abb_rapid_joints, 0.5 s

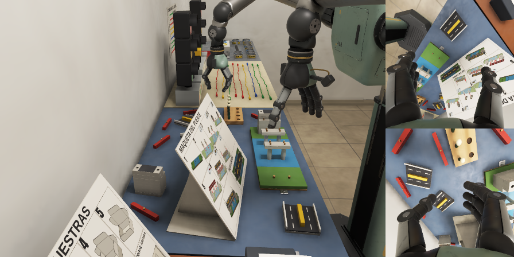R joints 118 40 -129 99 -67 17 -14, 545 -277 197, 0 0 -100, -94 35 0, 53, tips 0 -37 145, 23 35 147, 0 35 146, -23 36 146. L joints 140 60 -125 131 -82 23 5, 396 304 295, 0 0 -100, 87 50 0, 126, tips 0 76 145, 23 -74 147, 0 -74 147, -23 -74 147. Torso joints 720. Base. Camera 670 1082 636, -1 -90 -43, -100 2 -3
T_ROB_R: MoveAbsJ [117.8,40.2,-128.8,99.3,-66.9,17.4,-14.3], vmax, fine, tool0;
T_ROB_R: g_MoveTo 53.5;
T_ROB_R: Set_thumb [0.0,-36.6,144.7];
T_ROB_R: Set_index [23.0,35.3,146.5];
T_ROB_R: Set_middle [0.0,34.6,146.4];
T_ROB_R: Set_ring [-23.0,35.5,146.0];
T_ROB_L: MoveAbsJ [139.6,60.3,-125.2,130.8,-82.2,23.3,4.9], vmax, fine, tool0;
T_ROB_L: g_MoveTo 126.1;
T_ROB_L: Set_thumb [0.0,75.7,144.9];
T_ROB_L: Set_index [23.0,-74.1,146.5];
T_ROB_L: Set_middle [0.0,-74.1,146.5];
T_ROB_L: Set_ring [-23.0,-74.1,146.5];
Set_torso [720.0];
Set_base [0.0,0.0,0.0];

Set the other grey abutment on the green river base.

T_ROB_R: MoveAbsJ [117.8,40.1,-128.8,99.2,-66.8,17.5,-14.3], vmax, fine, tool0;
T_ROB_R: g_MoveTo 54.2;
T_ROB_R: Set_thumb [0.0,-36.8,144.7];
T_ROB_R: Set_index [23.0,35.0,146.5];
T_ROB_R: Set_middle [0.0,34.9,146.5];
T_ROB_R: Set_ring [-23.0,35.2,146.0];
T_ROB_L: MoveAbsJ [139.5,60.2,-125.2,130.7,-82.2,23.3,4.9], vmax, fine, tool0;
Set_base [86.6,0.0,0.0];
